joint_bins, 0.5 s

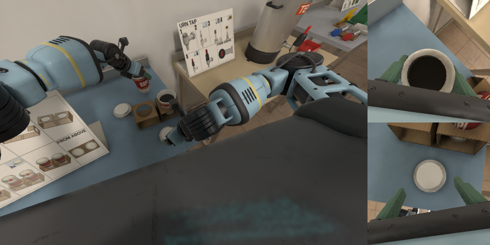R joints 100 35 -101 136 -138 77 77, 377 -59 78, 42 27 -87, 52 -86 -2, 98. L joints 114 7 -110 51 -76 40 -1, 716 4 122, 43 -39 -82, -68 -73 0, 82. Torso joints 446. Base. Head -19 59. Camera 156 -23 523, 49 -17 -86, -33 -94 0

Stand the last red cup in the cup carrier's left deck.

128 128 128 128 128 128 128 227 182 169 86 238 81 109 245 179 128 128 128 128 128 128
